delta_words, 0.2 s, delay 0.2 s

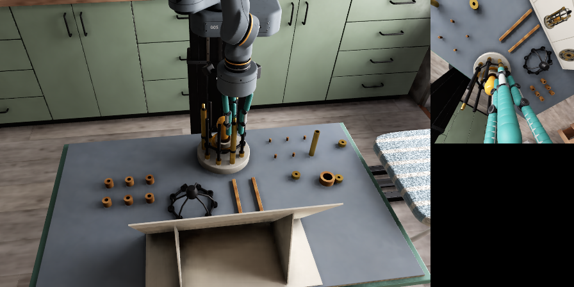R 58 686 787, 0 100 -1, 15 -1 -99, 25. Base. Camera 863, 0 69 72, 100 -1 0

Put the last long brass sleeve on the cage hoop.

R right 2 up 60
